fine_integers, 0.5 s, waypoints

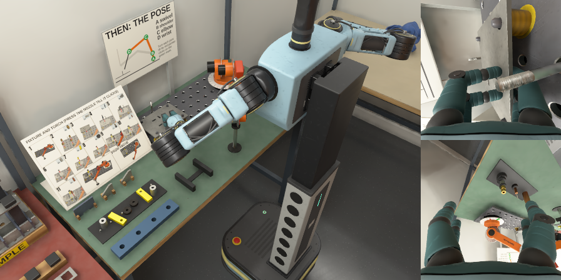R 249 -419 1041, 41 29 -87, -58 81 0, 112, tips 19 -66 131, 19 66 131, -19 66 131, -19 -66 131. L 501 202 935, 90 -22 -38, -37 12 -92, 0, tips 18 18 133, 19 8 112, -19 11 104, -19 20 134. Base. Camera -443 941 1987, 48 -52 -70, -74 -68 -1
24897,-41942,104129,-8073,25062,2154,11170,1857,-6590,13114,1857,6579,13117,-1857,6575,13119,-1857,-6577,13118,50109,20190,93515,-13091,17176,-11245,0,1800,1821,13347,1857,807,11155,-1857,1110,10398,-1857,2027,13414,0,0,0

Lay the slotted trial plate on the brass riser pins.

24970,-41919,104137,-8083,25083,2143,11170,1857,-6583,13116,1857,6567,13123,-1857,6567,13123,-1857,-6567,13123,49794,20108,92161,-13393,17276,-11486,0,1810,312,12814,1857,1687,10417,-1857,1735,10098,-1857,946,13097,-7,-10,0
